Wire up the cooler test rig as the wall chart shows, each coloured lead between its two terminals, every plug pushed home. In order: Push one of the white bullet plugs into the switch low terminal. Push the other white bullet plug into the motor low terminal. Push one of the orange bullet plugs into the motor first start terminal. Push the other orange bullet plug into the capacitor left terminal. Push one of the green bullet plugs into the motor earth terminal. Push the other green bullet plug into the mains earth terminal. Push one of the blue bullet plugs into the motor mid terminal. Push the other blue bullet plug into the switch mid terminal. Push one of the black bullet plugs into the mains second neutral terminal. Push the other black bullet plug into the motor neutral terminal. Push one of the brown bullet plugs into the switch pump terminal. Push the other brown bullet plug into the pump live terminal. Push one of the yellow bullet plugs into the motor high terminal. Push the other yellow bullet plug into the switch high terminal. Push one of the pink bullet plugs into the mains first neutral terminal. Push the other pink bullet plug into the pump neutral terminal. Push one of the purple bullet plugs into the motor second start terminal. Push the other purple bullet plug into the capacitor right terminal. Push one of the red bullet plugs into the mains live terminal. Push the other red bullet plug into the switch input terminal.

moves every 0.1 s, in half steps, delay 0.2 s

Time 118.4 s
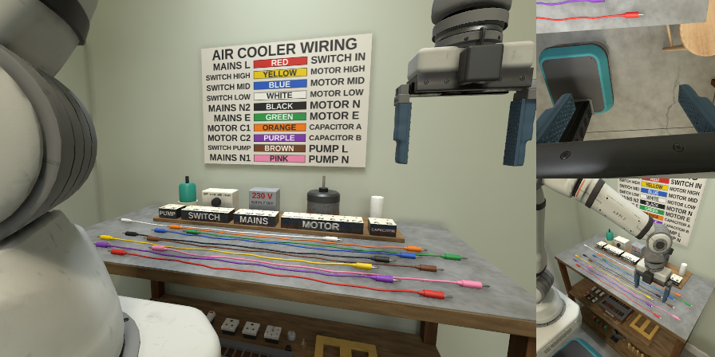C508 R558505331499600501598502479110e483403301

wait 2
R500498500
Re496506498
hold
Re493514496
Re493516496
Re491520495
Re491518495
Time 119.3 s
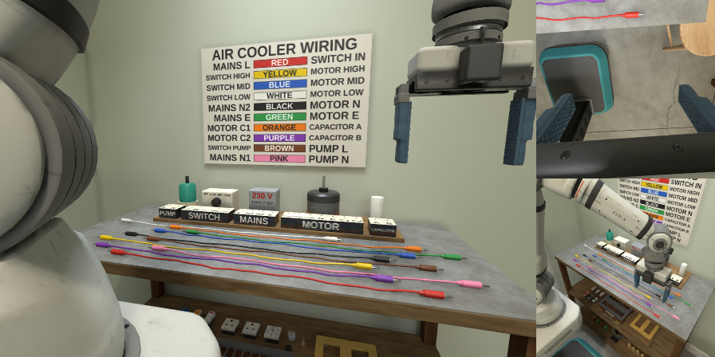C508 R558505331499600501598502479110e482404300

Re490522497
Re488526496
Re488528496
R500498500e487530495
Re487534495
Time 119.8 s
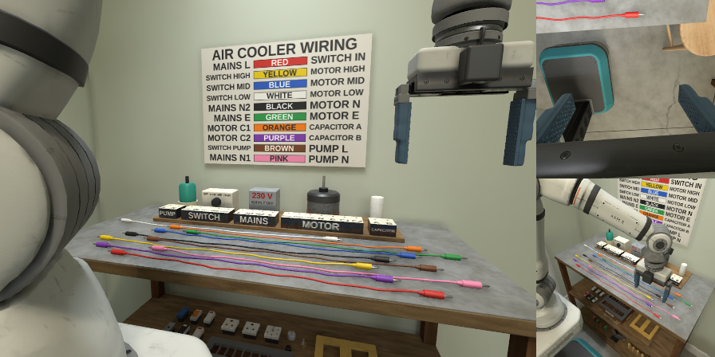C508 R558505331499600501598501479110e480410299

Re488536496
Re488538496
Re488540496
Re488542496
Re491542495
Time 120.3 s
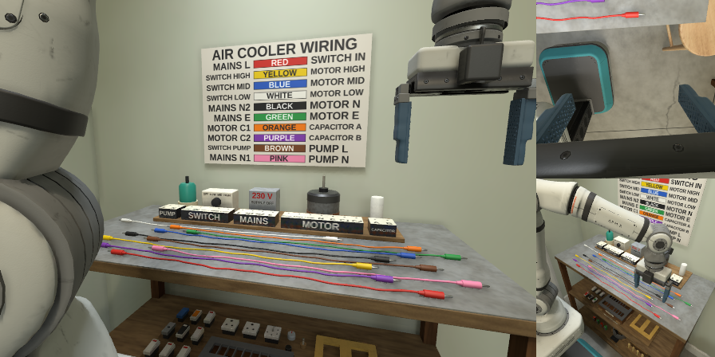C508 R558505331499600501598501479110e477418298

Re491542495
Re493542496
Re493542496
Re495542497
Re495542497
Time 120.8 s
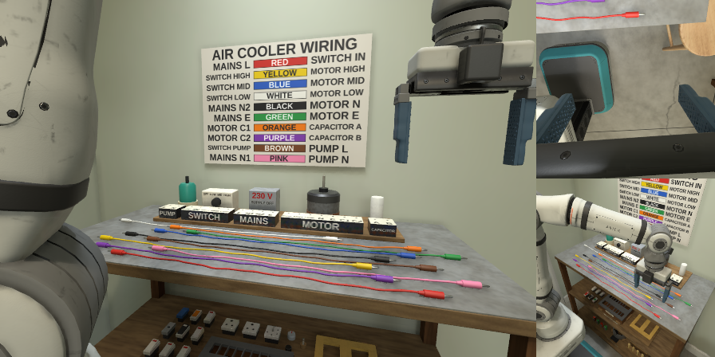C508 R558505331499600501598501479110e474429297

Re496542498
Re496542498
Re498542499
Re498542499
Re500542500
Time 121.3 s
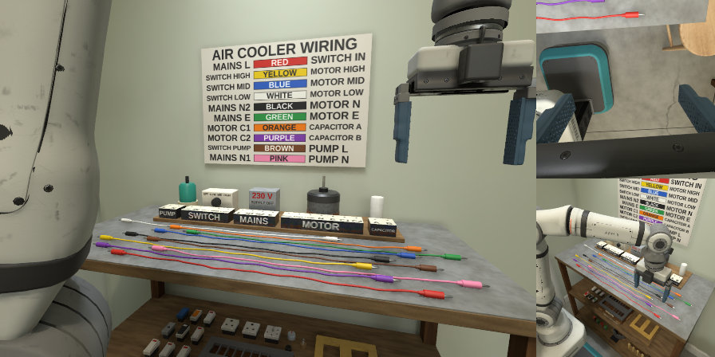C508 R558505331499600501598501479110e473440296

Re500542500
Re502542501
Re502542501
Re504542502
Re504544502
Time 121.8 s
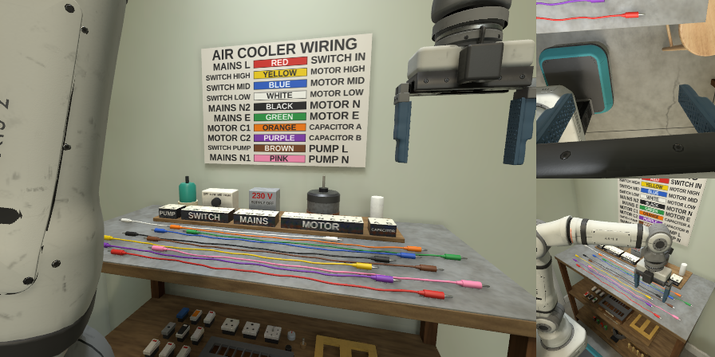C508 R558505331499600501598501479110e473451296

Re505546503
Re507546504
Re507546504
Re507544504
Re507538504
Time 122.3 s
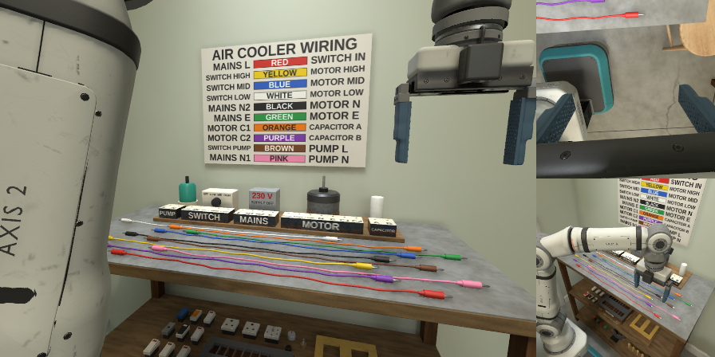C508 R558505331499600501598502479110e474462297

Re507530504
R500502500e505526503
Re505524503
Re505520503
Re505518503
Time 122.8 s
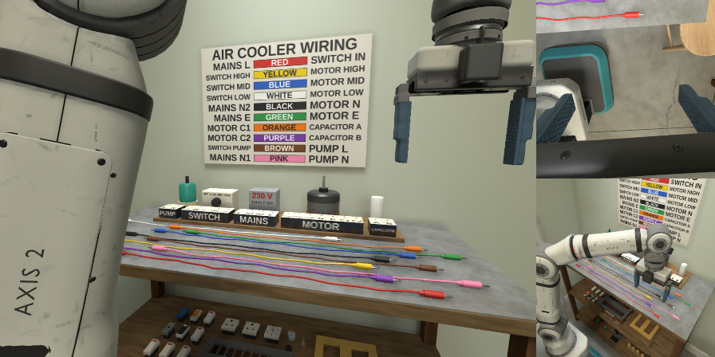C508 R558505331499600501598502479110e476471298

hold
Re504510502
hold
hold
hold
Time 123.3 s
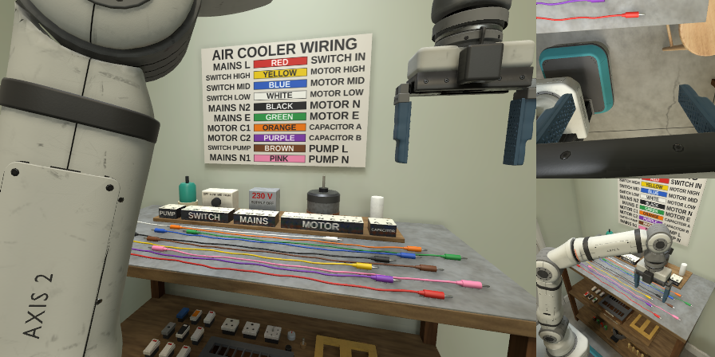C508 R558505331499600501598502479110e477475298

hold
R484504512500500500460
R468508526500500500460
R449512541500500500460
R439514547500500500460
R425516555499502502460
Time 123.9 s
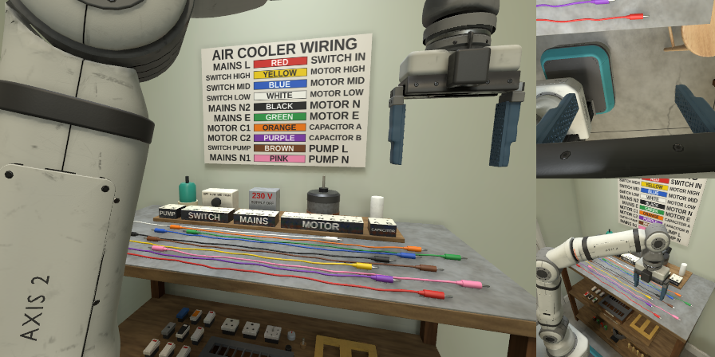C508 R555506334499600501598502479099e475475298

R417518562499506502460
R412522567497512505460
R411520566495518509460
R412520567495524513464
R412520569494530515500
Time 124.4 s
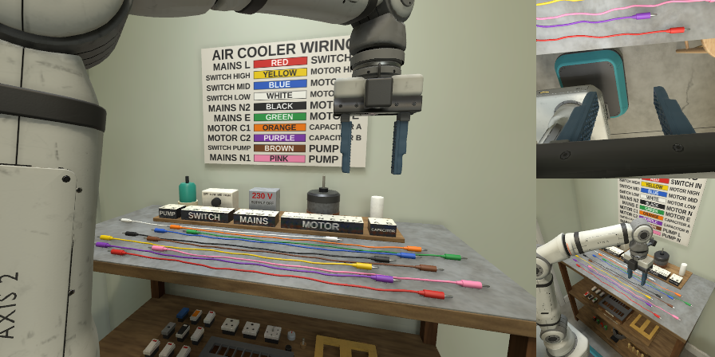C508 R536510348497600499597502475054e465474296

R410520568492532514500
R408518567492532514500
R408518567492532516500
R410518568492532516500
R412520569492534516500
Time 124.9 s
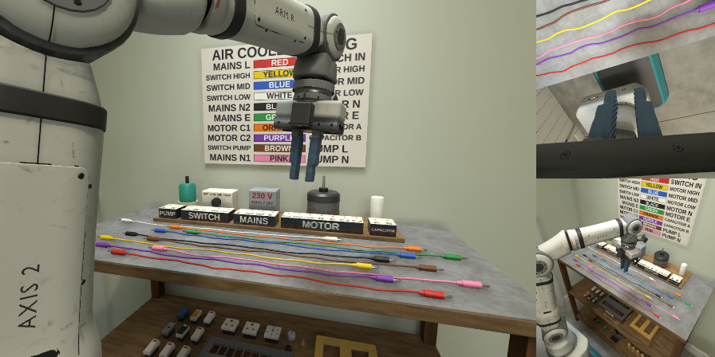C508 R513515366486599495587510452018e464474298

R411518566492534514500
R411520566492532516500
R408518567493532517500
R409518569493534517500
R409518569492534514500
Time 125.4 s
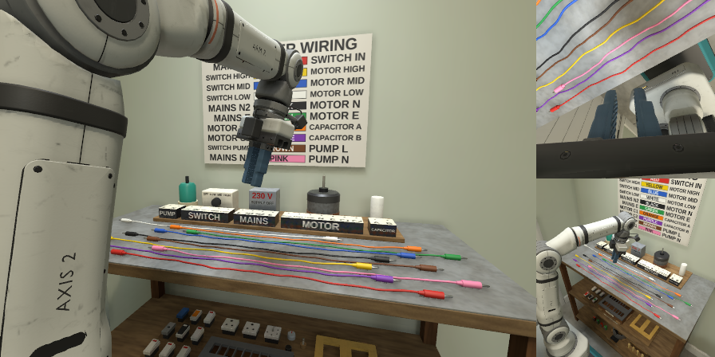C508 R489520383472596493568514428018e465475305

R411520570492532516500
R411520570492532516500
R412518571494534515500
R411518570494534515500
R412518569492534516500
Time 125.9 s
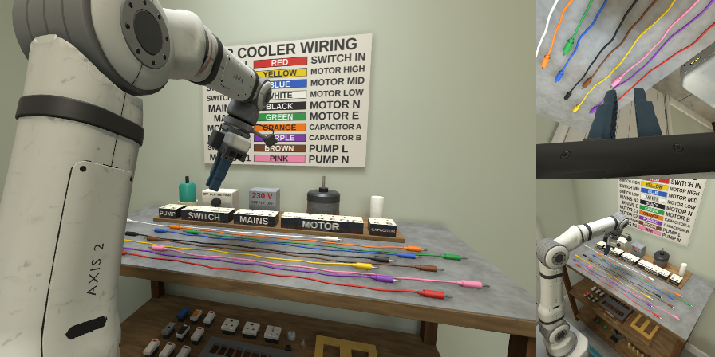C508 R466525400459591496543515411018e464477315

R412518571492534516500
R411518573492534514500
R412516571494532515500
R412518571493532517500
R414516572492534516500
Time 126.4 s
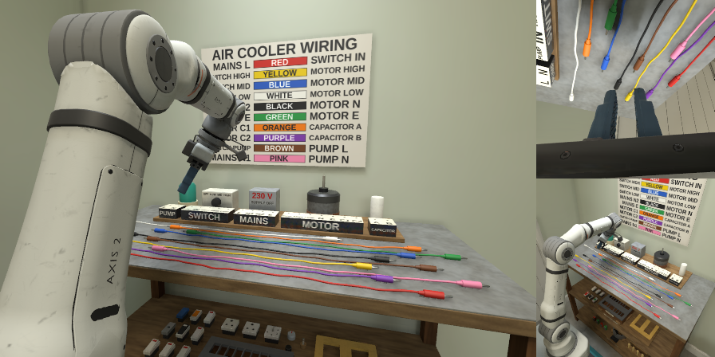C508 R443530418448585503513512402018e462480325

R412520571492532514500
R412524571493530512500
R413534565496524512500
R415542557497518510500
R424550546499512506500
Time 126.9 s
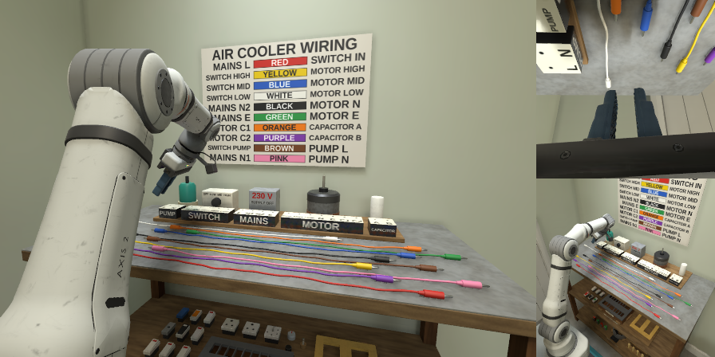C508 R421535436440579512485504401018e457485337

R434552535
R449550523
R463542514
R480524508
R492508502500502500500
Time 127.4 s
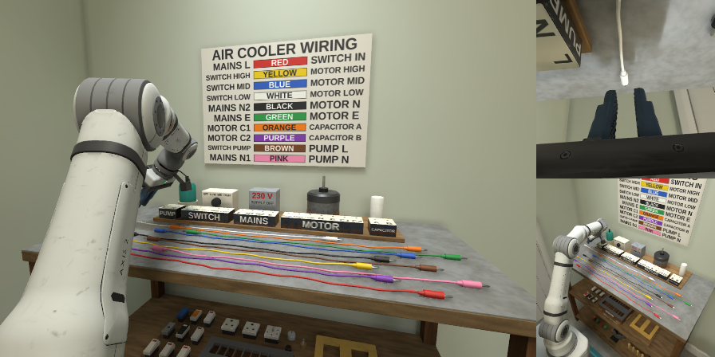C508 R402547447438577516476502403018e450491346

hold
hold
R484508505
R467518512
R457528513
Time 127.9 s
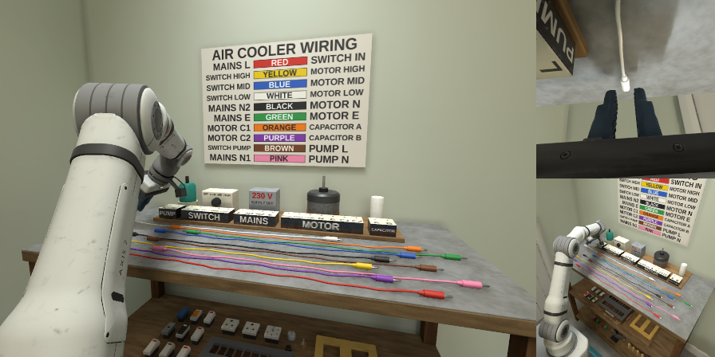C508 R399550448438577517475502403018e449492347

R463528510
R474524507
R482518504
R493514501
R498512499
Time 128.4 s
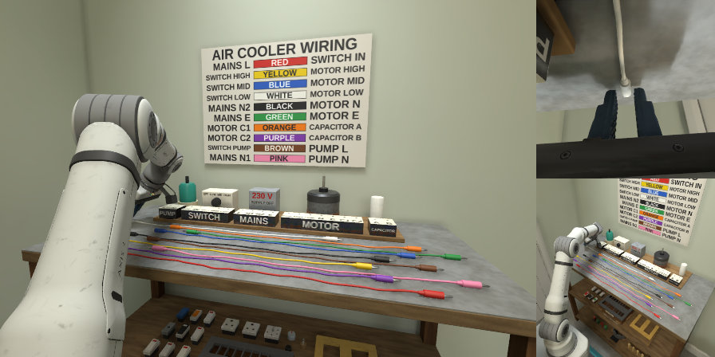C508 R391556450438577517475501403018e445495351

hold
hold
R500500500502500501483
hold
hold
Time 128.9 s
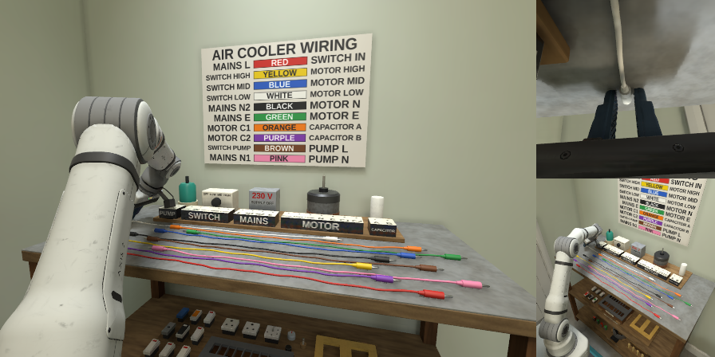C508 R390558450438577517475502403018e445495351

hold
hold
hold
R500472500501500498500
R502444501505500498500
R505424503516500495500
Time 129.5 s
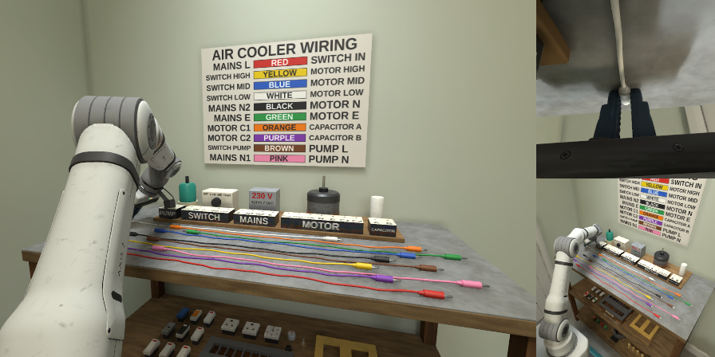C508 R390559450438576518475502403010e445495351

R509422505528500494500
R515428506534500491500
R522438505539502491500
R528446506540502489500
R534448504540500489500
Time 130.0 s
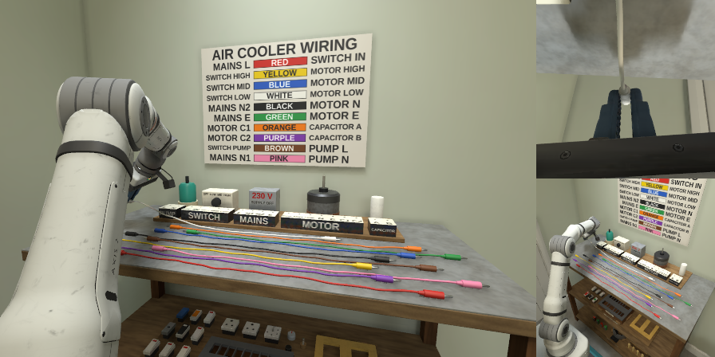C508 R392542451441575531476520405010e446489343

R543452505538500488500
R549456506539500491500
R554464504539500491500
R560474502538500488500
R563484502537500486500
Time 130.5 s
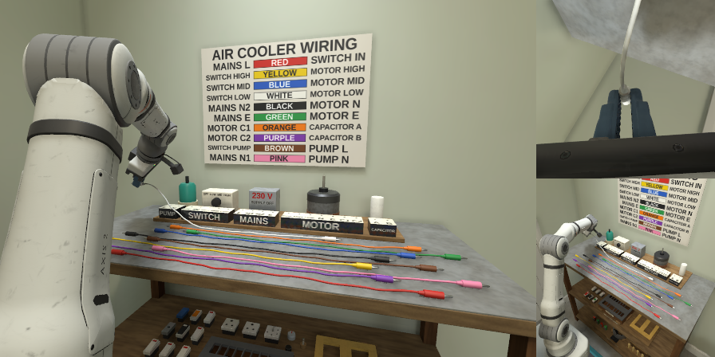C508 R401529452448565555479553418010e450482330

R564490500534500482500
R562498499531500476500
R557500499528498472500
R555500500526496468500
R553500499521496466500
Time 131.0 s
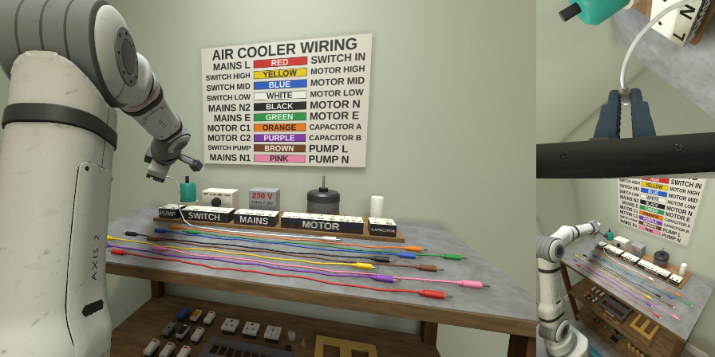C508 R417525452456551574489578439010e454478319

R549500497517496464500
R547500498513496464500
R549500497507494461500
R550498495503494461500
R551498493498496461500
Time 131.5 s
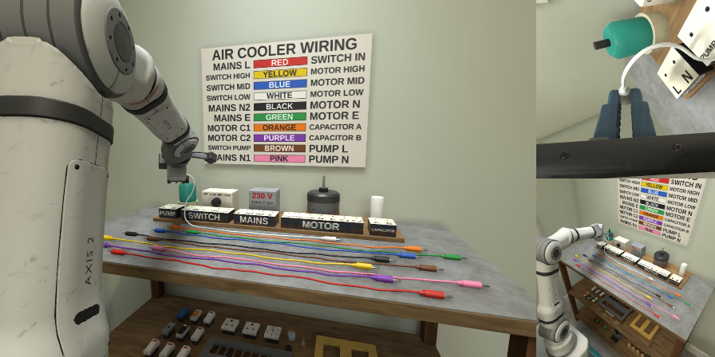C508 R430526452467549581516587454010e456476315

R554500492496498461500
R554500492494500460500
R556500493491500461500
R553500494489500460500
R555500495489502460500
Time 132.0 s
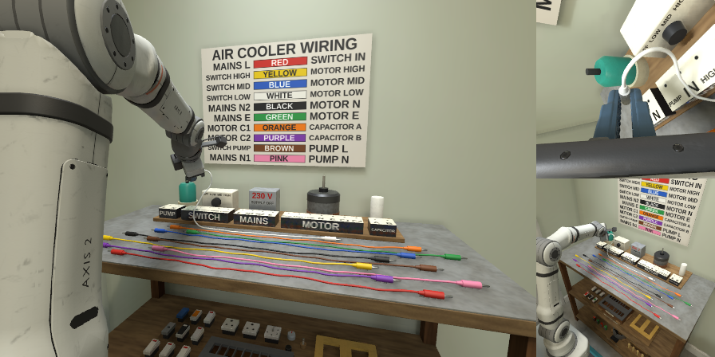C508 R443525450483558580547576455010e456476313

R551500493489504460500
R548500494489508460500
R543502496488510462500
R538502497488512462500
R535498498487514464500
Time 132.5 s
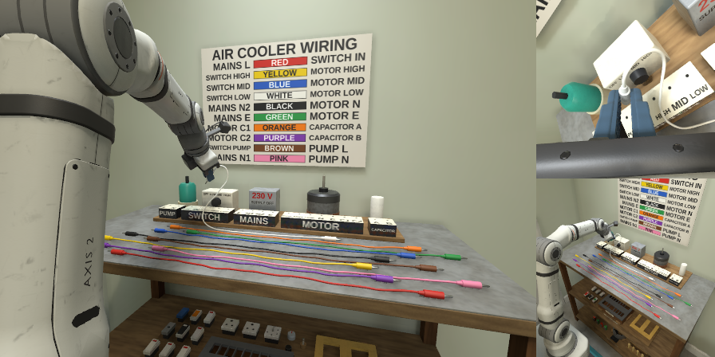C508 R457526448507567574568551447010e456476314

R532498499487514464500
R530500500487514466500
R525502500487516466500
R521508500486520467500
R517520502487522473500
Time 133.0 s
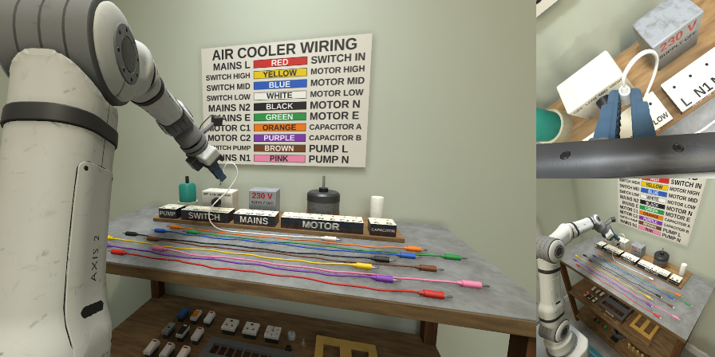C508 R465526448536568563573521435010e454478320

R511544501491522482500
R504562502496520491500
R500564500497514496500
R501552498
R499528497
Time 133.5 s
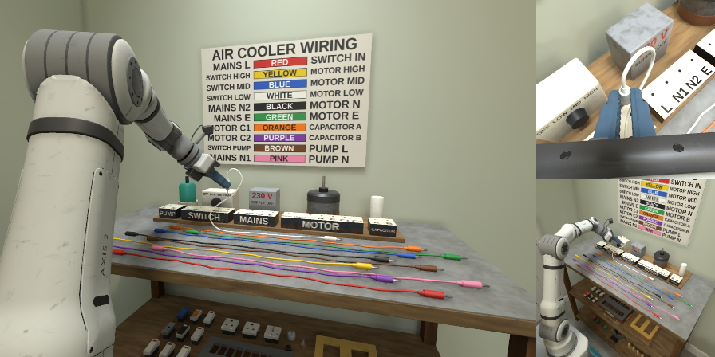C508 R469534449560564548562501422010e450482331

hold
hold
R500500500
hold
hold
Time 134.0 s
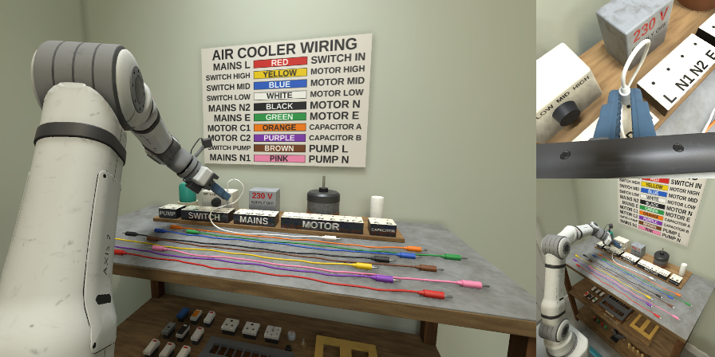C508 R469541448561564546560500420010e449483333

hold
hold
R503502499
R504506497
R503510499
R501512498
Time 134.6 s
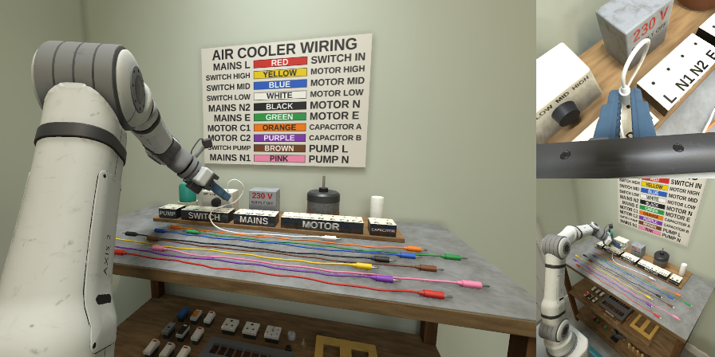C508 R469542448561564546560500420010e449483333

R500514500
R500512500
R500510500
R500510500
R500512500
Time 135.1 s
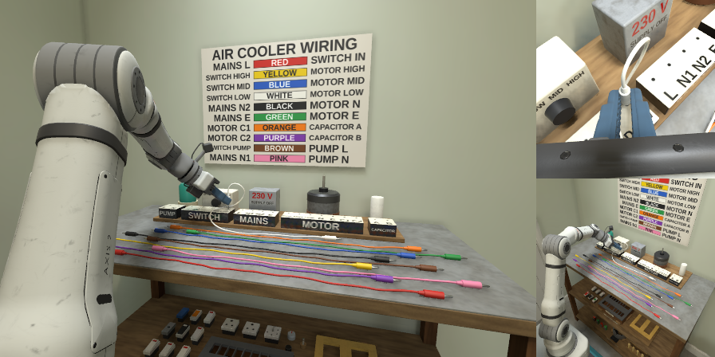C508 R469545448561564546560500420010e449484333

R500516500
R500516500
R500518500
R500520500
R500522500
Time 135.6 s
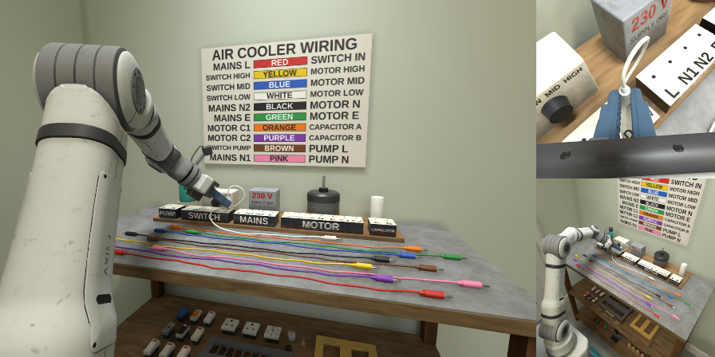C508 R469547448562563547560501420010e449484334

R500522500
R500526500
R499502502499500502500
R500502500496500503500
hold
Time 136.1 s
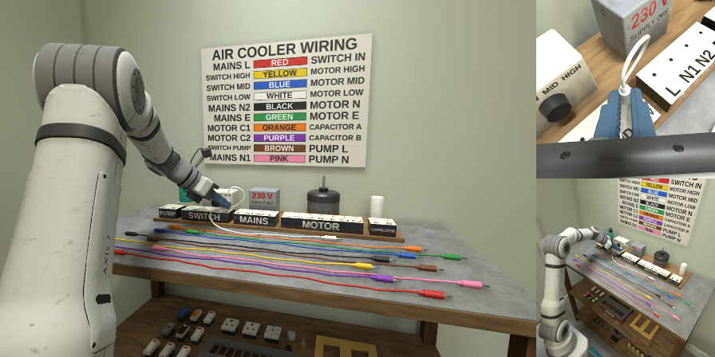C508 R469548448562562548560501420010e449484334

R500502500
hold
hold
R500500500499500502500
R500498500
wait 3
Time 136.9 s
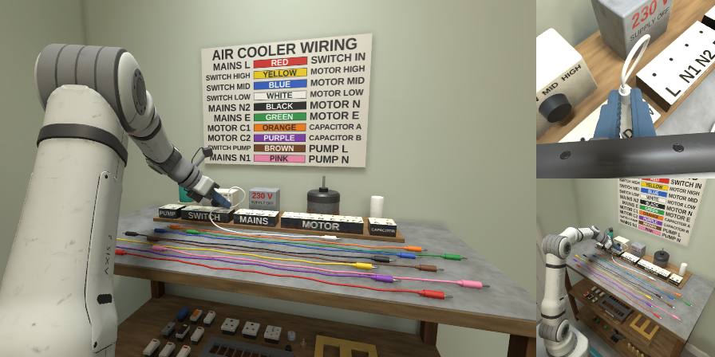C508 R469548448561564547560501420010e449484334

R500498500500500500515
R500498500500500500507
hold
hold
R497496496
R487484491
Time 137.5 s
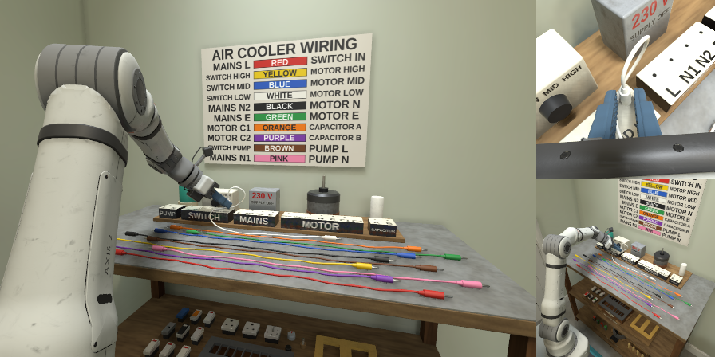C508 R469547448561564546560500420017e449484334

R475468482
R466450475498498499500
R460438469494494499500
R460432469483486498500
R464434474475478496500
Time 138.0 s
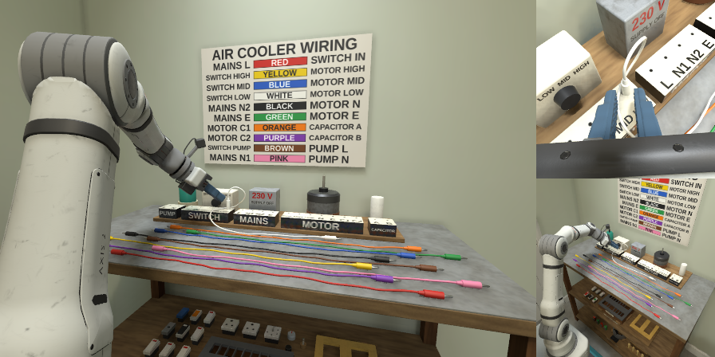C508 R464540444561564547561500421017e449482330

R477442479472474494500
R488452480472472494500
R506462480472474494500
R521470482472474494500
R534478482472474494500
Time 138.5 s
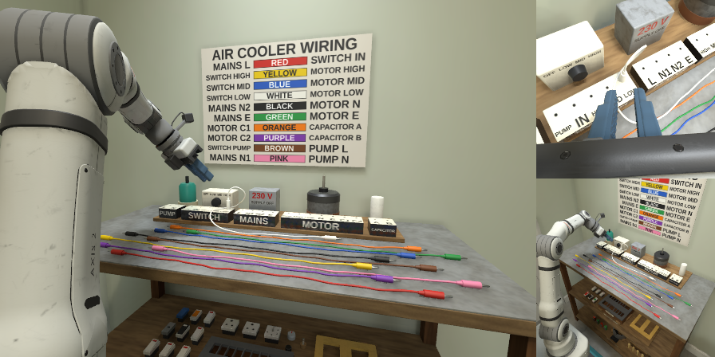C508 R457525438554572544576481437017e448480324

R543486482472474494500
R545496483471474496500
R546500486471474496500
R549502485472474494500
R549506485472474494500
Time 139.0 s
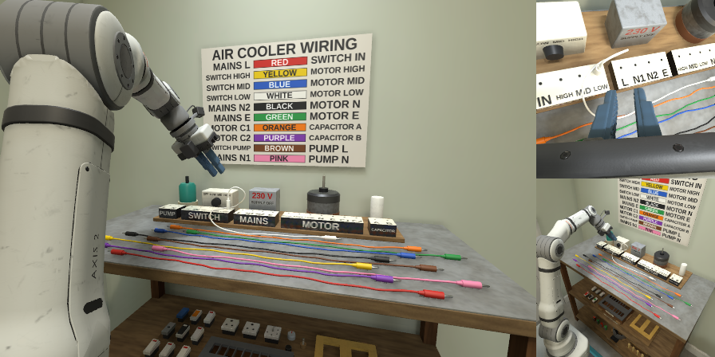C508 R467521433548580536586464464017e452478321

R549508485470472493500
R546506486470472493500
R546504486472474494500
R548504487472474494500
R550506486472474494500
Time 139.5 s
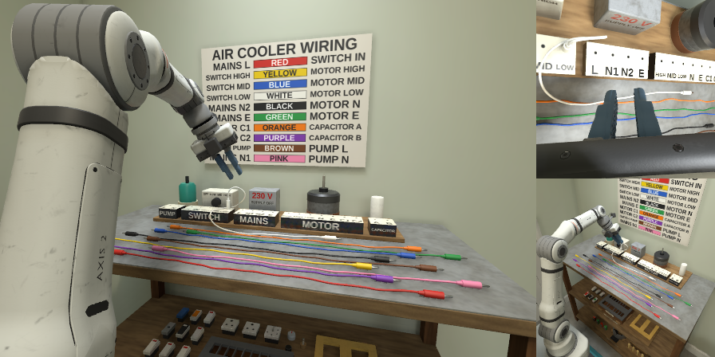C508 R480522429545585526589454496017e456479322

R549506485472474494500
R549504485472474494500
R549502485472474494500
R549504485472474494500
R549504485472474494500
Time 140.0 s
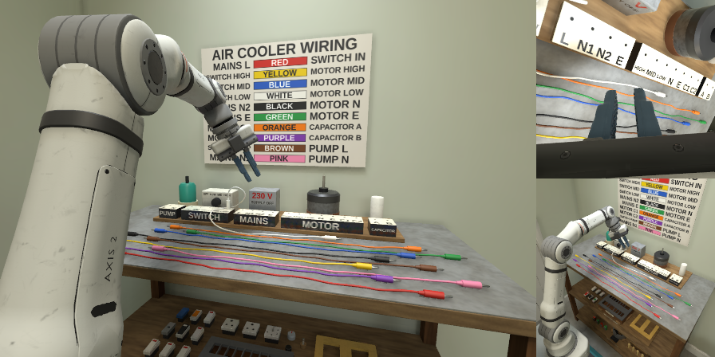C508 R493523426545588515583453529017e459480325

R550504483472474494500
R551504484472474494500
R550504486472474494500
R550504488472474494500
R548506487472474494500
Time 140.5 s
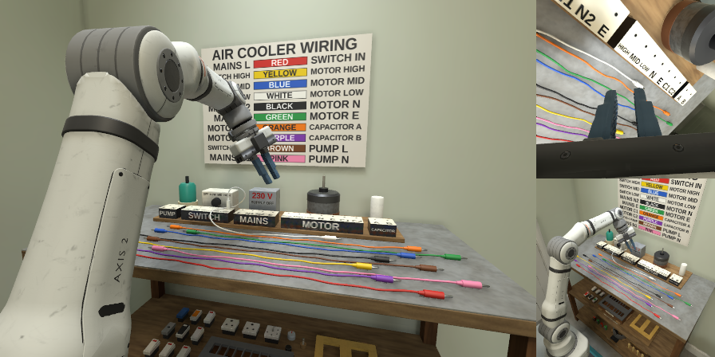C508 R506524422547588503571460559017e463481329

R549508485471472491500
R548514487472472492500
R545518488472474494500
R542524489472474494500
R540530489472474494500
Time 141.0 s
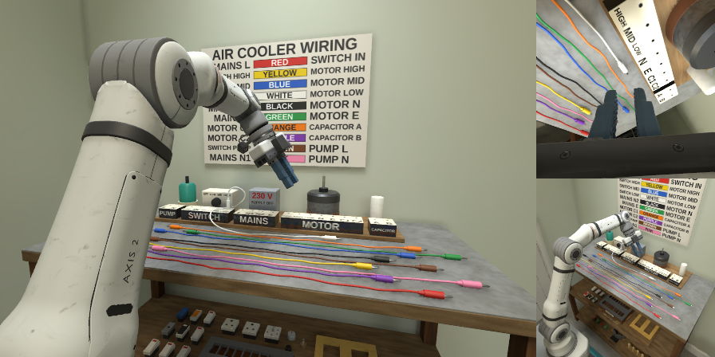C508 R518526419553585493551475582017e466483332

R535538489472474494500
R534546491472474494500
R530562491476478494500
R525572491482482495500
R519572494489490499500
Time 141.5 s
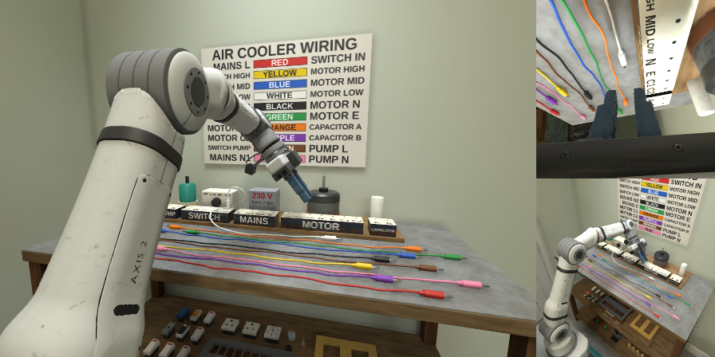C508 R528536416560579485530496595017e469485335

R513558498496496500500
R507534499
hold
hold
hold
